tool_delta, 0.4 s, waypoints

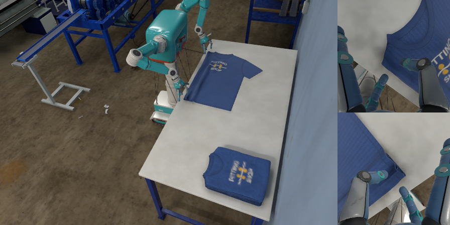R -24 1359 1434, 39 91 -16, -83 42 36, 35, tips 0 -24 123, 97 0 108, 0 24 123, -96 0 108. L 222 1361 2011, 39 91 -15, 84 -42 -35, 35, tips 0 24 123, 97 0 108, 0 -24 123, -95 0 110. Base. Camera 1425, -8 74 67, 99 11 0

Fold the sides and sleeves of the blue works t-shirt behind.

R499466477475500500501t500500500i500500500m500500500r500500500 L498526481521500500499t500500500i500500500m500499500r499500499 B501500500
